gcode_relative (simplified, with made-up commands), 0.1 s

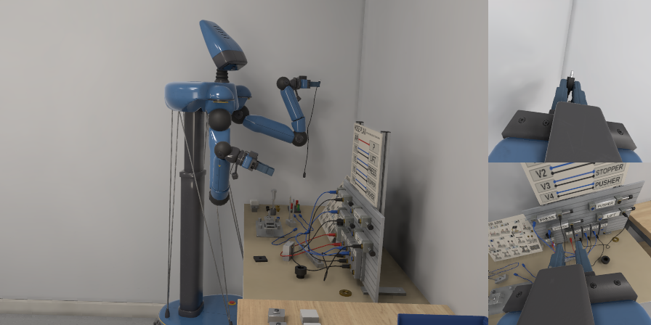R 376 -468 397, 92 13 -38, 14 -99 0, 24. L 494 389 762, 79 61 0, 61 -79 1, 14. Base. Camera 683 -2496 785, -20 96 -17, 98 21 3

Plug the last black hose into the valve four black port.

T2 G91 G1 X-3.9 Y-1.7 Z14.0 A0.5 B-0.4 C3.1 S0.0
